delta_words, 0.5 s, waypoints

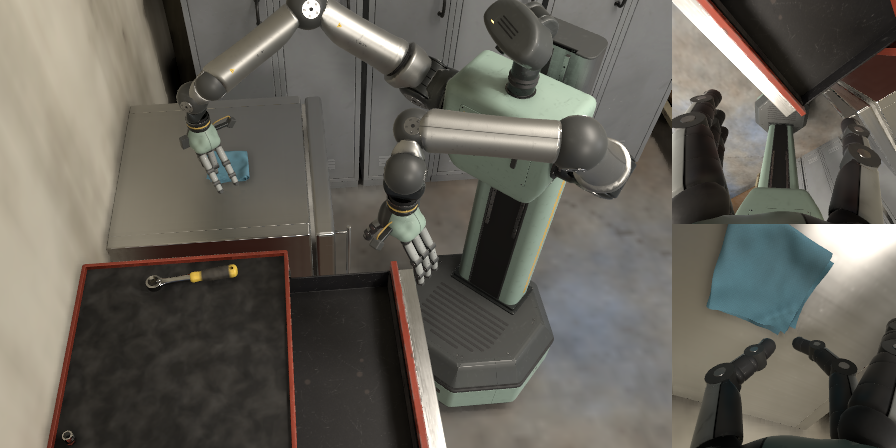R -351 1282 1261, 0 100 0, 61 0 -80, 18, tips 0 -19 145, 23 103 129, 0 17 147, -23 102 129. L 115 1096 829, 0 100 0, -76 0 65, 126, tips 0 76 145, 23 -74 147, 0 -74 147, -23 -74 147. Camera 1339, -1 77 64, 100 1 0

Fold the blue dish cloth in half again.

R left 2 down 38 away 2 ccw 7 close 1t500500500i500500500m500500500r500500500 L right 0 tipaway 0
